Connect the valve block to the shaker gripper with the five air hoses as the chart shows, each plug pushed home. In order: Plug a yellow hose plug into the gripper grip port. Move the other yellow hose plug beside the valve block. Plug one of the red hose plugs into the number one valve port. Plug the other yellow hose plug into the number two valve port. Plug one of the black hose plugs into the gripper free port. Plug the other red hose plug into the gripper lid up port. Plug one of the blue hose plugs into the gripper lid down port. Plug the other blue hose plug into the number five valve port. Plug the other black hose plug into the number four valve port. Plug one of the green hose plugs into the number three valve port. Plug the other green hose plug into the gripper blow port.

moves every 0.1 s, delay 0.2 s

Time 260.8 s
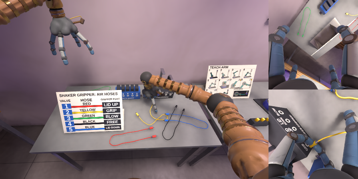C544 R542679414529593523405531496007t500487663i626500672m500513663r361499663e607608338 L411575411500600500600500503196t500610679i610500679m500390679r390500679e369532319

R504509498r508501506
R504509499r508501506
R504509501r508501506
R504508502r508501506
R504507503r507501506
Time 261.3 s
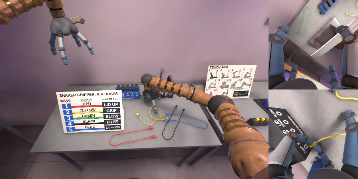C544 R543681413528593524405530496007t500487663i626500672m500513663r354499658e609609337 L411574411500600500600500503196t500610679i610500679m500390679r390500679e369533320

R504506504
R502506504
R501505504r508501507
R501504503
R501504502494501499500
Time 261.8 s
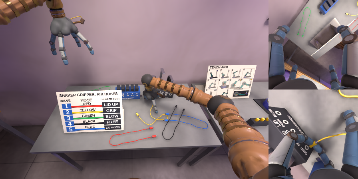C544 R543682415528593525405530496007t500487663i626500672m500513663r350498653e608610337 L411575411500600500600500503196t500610679i610500679m500390679r390500679e369533320

hold
R502504501r509502508
hold
hold
hold
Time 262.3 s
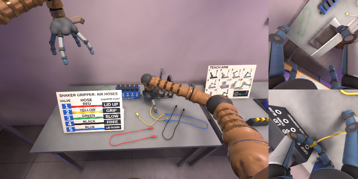C544 R543682416529593524405530497007t500487663i626500672m500513663r350498653e607609338 L411574411500600500600500503196t500610679i610500679m500390679r390500679e369533320

hold
R503505501
R503505502495501499500
R504505502
R504505502
R503504502495500499500
R503504501
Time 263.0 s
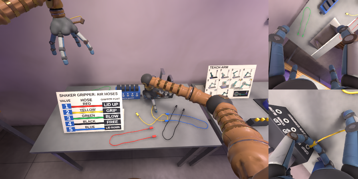C544 R543683417529592525405531497007t500487663i626500672m500513663r350498653e607609338 L411574411500600500600500503196t500610679i610500679m500390679r390500679e369533320

hold
R502504500494501500500
hold
hold
hold
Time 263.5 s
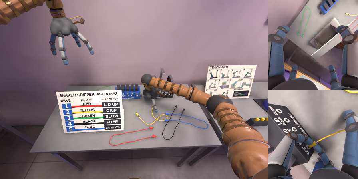C544 R543683418529592526405530497007t500487663i626500672m500513663r350498653e607610337 L411574411500600500600500503196t500610679i610500679m500390679r390500679e369533320

hold
hold
hold
hold
hold
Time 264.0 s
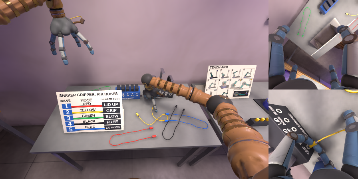C544 R543683418528592526405530497007t500487663i626500672m500513663r350498653e607610337 L411574411500600500600500503196t500610679i610500679m500390679r390500679e369533320

hold
hold
hold
hold
hold
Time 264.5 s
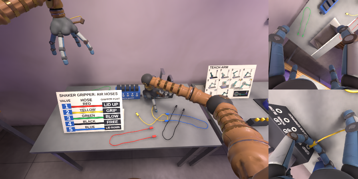C544 R543683418528592526405530497007t500487663i626500672m500513663r350498653e607610337 L411574411500600500600500503196t500610679i610500679m500390679r390500679e369533320

hold
hold
hold
hold
hold
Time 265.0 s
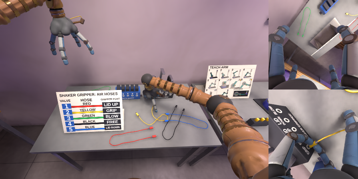C544 R543683418528592526405530497007t500487663i626500672m500513663r350498653e607610337 L411574411500600500600500503196t500610679i610500679m500390679r390500679e369533320

hold
hold
R503504500
R503505500
hold
